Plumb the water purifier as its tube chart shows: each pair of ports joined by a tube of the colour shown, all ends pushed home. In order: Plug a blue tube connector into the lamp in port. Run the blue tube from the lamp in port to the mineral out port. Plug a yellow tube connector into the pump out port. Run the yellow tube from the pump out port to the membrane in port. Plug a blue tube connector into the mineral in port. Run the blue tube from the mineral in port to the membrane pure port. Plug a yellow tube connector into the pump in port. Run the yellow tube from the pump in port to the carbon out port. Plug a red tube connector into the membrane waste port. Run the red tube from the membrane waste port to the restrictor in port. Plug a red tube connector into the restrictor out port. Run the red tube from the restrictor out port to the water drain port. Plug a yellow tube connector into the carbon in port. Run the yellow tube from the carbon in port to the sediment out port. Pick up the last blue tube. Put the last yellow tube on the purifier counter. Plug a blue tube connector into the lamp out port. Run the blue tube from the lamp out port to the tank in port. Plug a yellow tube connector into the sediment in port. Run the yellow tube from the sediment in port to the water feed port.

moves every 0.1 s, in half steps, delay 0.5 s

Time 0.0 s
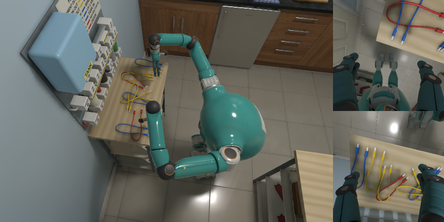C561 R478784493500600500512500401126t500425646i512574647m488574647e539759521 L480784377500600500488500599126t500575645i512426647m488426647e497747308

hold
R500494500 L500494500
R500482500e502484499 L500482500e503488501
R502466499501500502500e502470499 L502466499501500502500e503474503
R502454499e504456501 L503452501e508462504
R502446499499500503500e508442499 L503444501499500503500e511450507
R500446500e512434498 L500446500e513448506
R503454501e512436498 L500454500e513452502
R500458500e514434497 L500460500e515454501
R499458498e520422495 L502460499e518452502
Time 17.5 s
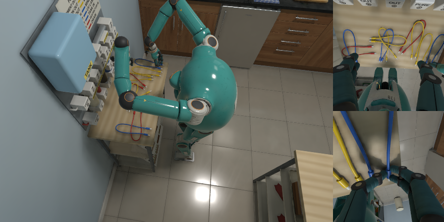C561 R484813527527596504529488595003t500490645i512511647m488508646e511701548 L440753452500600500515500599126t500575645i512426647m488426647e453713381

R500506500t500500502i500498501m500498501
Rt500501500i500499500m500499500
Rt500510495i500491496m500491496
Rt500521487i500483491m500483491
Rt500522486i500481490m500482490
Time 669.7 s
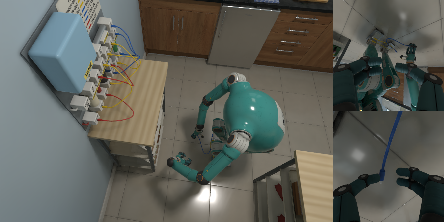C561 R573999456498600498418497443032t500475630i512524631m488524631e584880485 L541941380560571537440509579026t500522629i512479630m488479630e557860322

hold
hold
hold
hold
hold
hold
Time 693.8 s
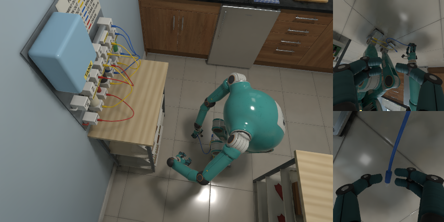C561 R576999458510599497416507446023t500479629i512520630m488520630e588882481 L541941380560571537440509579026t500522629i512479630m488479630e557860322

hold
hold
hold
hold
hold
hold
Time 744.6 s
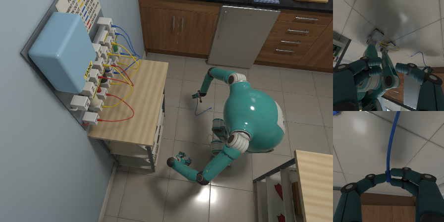C561 R578985562488590542404500474006t500488629i512511631m488511631e596858540 L541941380560571537440509579026t500522629i512479630m488479630e557860321

R498482458489504498500
R498482458489506498500
R499484456486506496500
R502486457486504496500
R501486455487504498500
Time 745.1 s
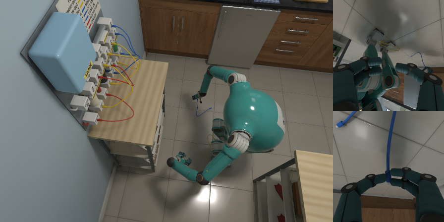C561 R578981554490593536403499476006t500488629i512511631m488511631e594854543 L541941380560571537440509579026t500522629i512479630m488479630e557860321

R501486455487506498500e491486503
R501488455486506496500
R503490454486504496500
R503492454486504496500t500506495m500499500
R502492453486506496500
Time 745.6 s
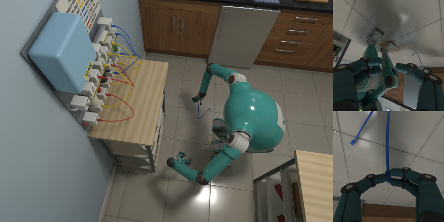C561 R578977542494597525402499481006t500488629i512511631m488511631e593849546 L541941380560571537440509579026t500522629i512479630m488479630e557860321

R502494453486506496500
R503496454487504498500
R503496454487504498500
R505498454486506496500e492502494
R502500453487504498500
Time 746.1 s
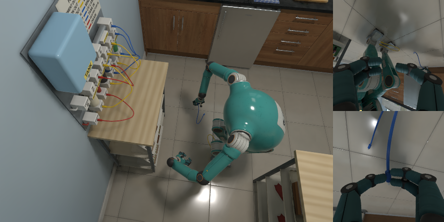C561 R578974528497599512401499486006t500488629i512511631m488511631e590846546 L541941380560571537440509579026t500522629i512479630m488479630e558860322

R505502454487504498500
R507504453489504498500
R505504454489504498500
R507506453489504498500
R505508454489502500500e495516487
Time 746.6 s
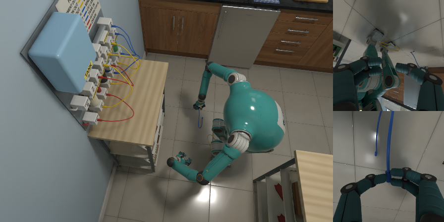C561 R579974515499600500400499490006t500488629i512512631m488511631e589847545 L541941380560571537440509579026t500522629i512479630m488479630e558860322

R505508454489502500500
R505508454491504499500
R507510455491504499500
R507510455489502500500
R507510455489502500500
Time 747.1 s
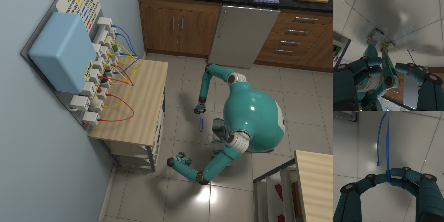C561 R580975502501599489400500494006t500488629i512512631m488511631e589851542 L541941380560571537440509579026t500522629i512479630m488479630e557860322

R509512454489504500500
R510514456490504497500
R511514458490504497500
R511516458489502500500
R513518459489502500500e503524480
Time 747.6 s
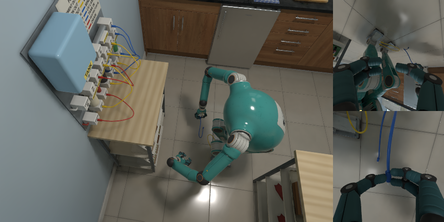C561 R582978489501598480400500497006t500488629i512512631m488511631e590856539 L541941380560571537440509579026t500522629i512479630m488479630e557860322

R513516457489504500500
R515516459489504500500
R520518459489504500500
R521520463489504500500
R523520464491502499500
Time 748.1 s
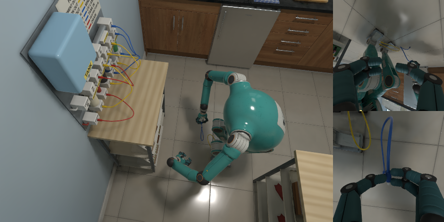C561 R585982477502595470400502500006t500488629i512512631m488511631e591863533 L541941380560571537440509579026t500522629i512479630m488479630e557860322

R524520466491502499500t500505497m500497499
R528520467491502499500
R530522470494502500500
R533524473496502499500
R534522475496502499500
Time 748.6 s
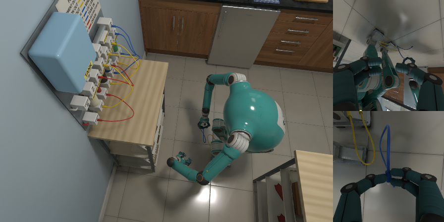C561 R590987466501592461400503503006t500488629i512512631m488511631e595870528 L541941380560571537440509579026t500522629i512479630m488479630e557860321

R534522475496502499500
R534524477496502499500
R535524479496500499500
R532520482496500499500
R527518486
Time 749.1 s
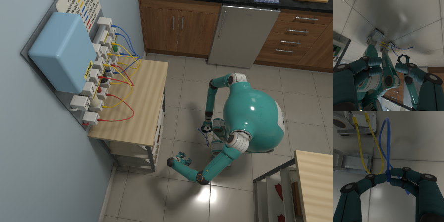C561 R598993457501590455400503505006t500488629i512512631m488511631e602877522 L541941380560571537440509579026t500522629i512479630m488479630e557860321

R520514491
R515508495498502501500
R506504498
R502502499500500500500
hold
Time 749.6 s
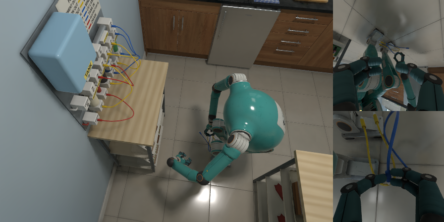C561 R607999452501588452400504505006t500488629i512512631m488511631e609882515 L541941380560571537440509579026t500522629i512479630m488479630e557860321

hold
hold
hold
hold
hold
hold
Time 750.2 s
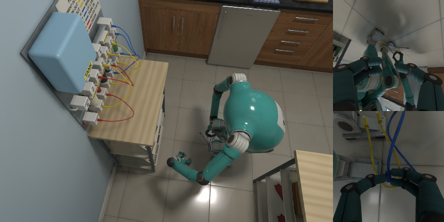C561 R609999451501587452400504506006t500488629i512512630m488511631e611883514 L541941380560571537440509579026t500522629i512479630m488479630e557860321

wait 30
Rt500505497m500497498
hold
hold
hold
hold
hold
hold
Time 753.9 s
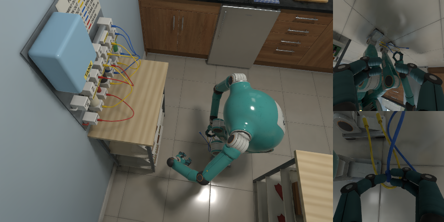C561 R609999451501587452400504506006t500488629i512511630m488510631e611883514 L541941380560571537440509579026t500522629i512479630m488479630e557860321

hold
hold
hold
hold
hold
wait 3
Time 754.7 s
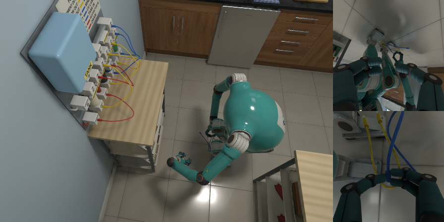C561 R609999451501587452400504506006t500487629i512511630m488510630e611883514 L541941380560571537440509579026t500522629i512479630m488479630e557860321

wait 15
Rt500506496i500494497m500498499
hold
hold
hold
hold
hold
hold
hold
hold
hold
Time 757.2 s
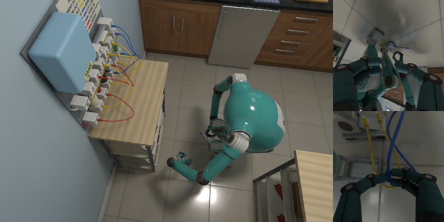C561 R609999451501587452400504506006t500488629i512511630m488510630e611883514 L541941380560571537440509579026t500522629i512479630m488479630e557860321

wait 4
R500502500
R498504501
R497508499
R499510496
R499510496
R497510499
R497510499
R499510498
R500508500
R499506503
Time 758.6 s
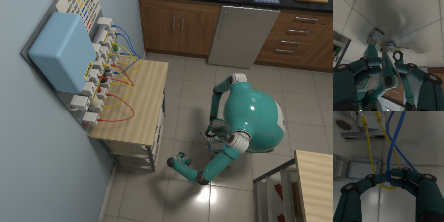C561 R609999451501587451400504506006t500488629i512511630m488510630e610884511 L541941380560571537440509579026t500522629i512479630m488479630e557860321

R499504503t500504498i500496499m500497499
R499502503m500497499
R500500500t500501501i500499501m500497499
Rt500502500i500498500
Rm500498500
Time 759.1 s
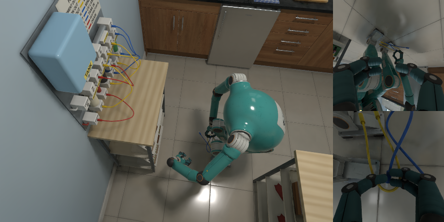C561 R608999451501587452400504506000t500492626i512507628m488509629e609885508 L541941380560571537440509579026t500522629i512479630m488479630e557860321

Rt500502500i500498500m500498500
Rt500502500i500498500m500498500
Rm500498500
Ri500498499m500498499
Rt500502499i500497499m500497499
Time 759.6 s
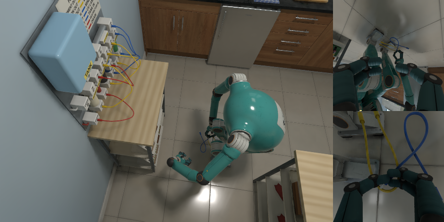C561 R608999451501587452400504506000t500494626i512505629m488505628e609885508 L541941380560571537440509579026t500522629i512479630m488479630e557860321

hold
hold
Rt500503499
hold
hold
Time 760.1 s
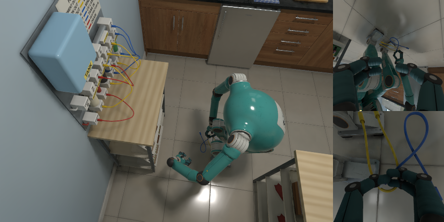C561 R608999451501587452400504506000t500495627i512504629m488504629e609885508 L541941380560571537440509579026t500522629i512479630m488479630e557860321

hold
Ri500497499
hold
Rm500497499
Rt500503499
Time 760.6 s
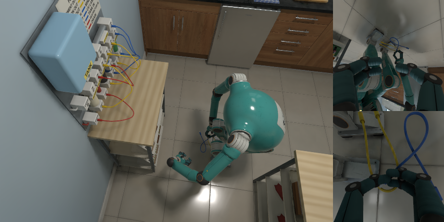C561 R608999451501587452400504506000t500495627i512504629m488504629e609885508 L541941380560571537440509579026t500522629i512479630m488479630e557860321

hold
hold
hold
hold
hold
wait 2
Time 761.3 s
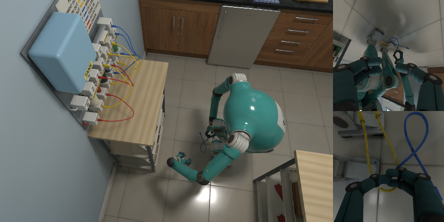C561 R608999451501587452400504506000t500496628i512503630m488503629e609885508 L541941380560571537440509579026t500522629i512479630m488479630e557860321

R500492500
R499484503t500502499i500498499m500498499
R498482505t500494501i500506500m500506501
R496482506t500495502i500505501m500505501
R497482503t500486502i500512501m500512501
R497486503t500481502i500520501m500520501
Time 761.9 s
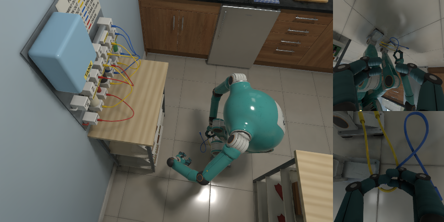C561 R608999451501587452400504506000t500496628i512503630m488503629e609885509 L541941380560571537440509579026t500522629i512479630m488479630e557860321

Rt500481500
Ri500514500m500514500
hold
Rt500498500
hold
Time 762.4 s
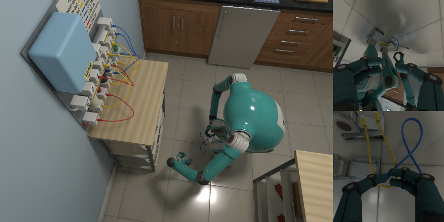C561 R607999452501588452400504506014t500483630i512514631m488514631e609882515 L541941380560571537440509579026t500522629i512479630m488479630e557860321

hold
hold
hold
hold
hold
hold
